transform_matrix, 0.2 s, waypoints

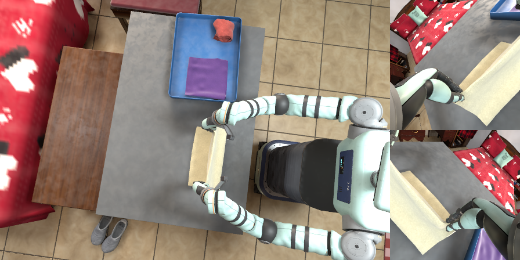R 622 -124 932, -28 8 -96, 96 10 -27, 0, tips 12 32 106, 22 42 105, 2 43 107. L 625 112 932, -28 -8 -96, -96 10 28, 0, tips 13 -31 106, 18 -45 106, 4 -43 107. Base. Camera 674 21 2034, 2 -12 -99, -99 -13 0
right matrix: -0.075 0.958 -0.278 0.622 0.991 0.102 0.083 -0.124 0.108 -0.270 -0.957 0.932; gripper: 0.000; thumb: 0.012 0.032 0.106; index: 0.022 0.042 0.105; middle: 0.002 0.043 0.107
left matrix: -0.069 -0.956 -0.285 0.625 -0.992 0.095 -0.081 0.112 0.105 0.277 -0.955 0.932; gripper: 0.000; thumb: 0.013 -0.031 0.106; index: 0.018 -0.045 0.106; middle: 0.004 -0.043 0.107
base: 0.000 0.000 0.000

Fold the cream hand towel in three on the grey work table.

right matrix: -0.069 0.942 -0.329 0.633 0.991 0.102 0.084 -0.124 0.113 -0.321 -0.940 0.930; thumb: 0.014 0.054 0.100; index: 0.017 0.031 0.101; middle: 0.004 0.034 0.102
left matrix: -0.064 -0.943 -0.328 0.637 -0.992 0.095 -0.078 0.111 0.105 0.320 -0.941 0.930; thumb: 0.014 -0.051 0.099; index: 0.017 -0.035 0.102; middle: 0.004 -0.034 0.103
